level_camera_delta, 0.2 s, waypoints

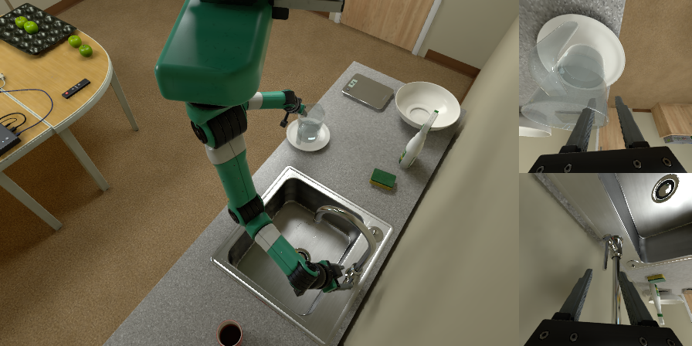R 262 1073 310, 62 75 20, -31 0 95, 48. L 180 1142 1050, 32 82 48, -88 7 47, 36. Base. Camera 1261, 0 84 54, 100 0 0

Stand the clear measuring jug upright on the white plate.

R500500500 L499496499500500500503 B500500500
